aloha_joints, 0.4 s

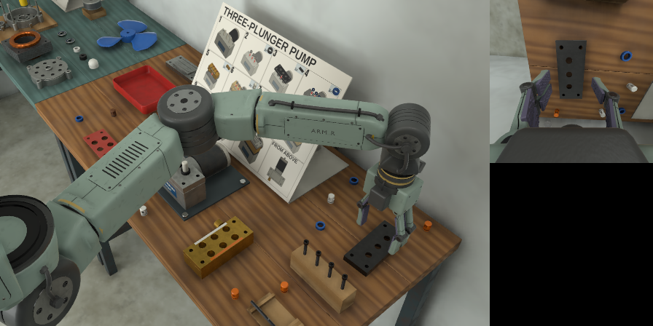R joints -26 97 88 76 -97 -94 121, 816 -128 62, -1 0 -100, -14 99 0, 72. Torso joints 617. Base. Camera 258 -492 826, 41 60 -69, 82 -57 -1
[-0.459, 1.695, 1.535, 1.334, -1.687, -1.638, 2.120, 0.60, 0.617, 0.000, 0.000, 0.000]

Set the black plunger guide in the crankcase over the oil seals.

[-0.458, 1.685, 1.539, 1.336, -1.676, -1.627, 2.115, 0.60, 0.617, 0.000, 0.000, 0.000]
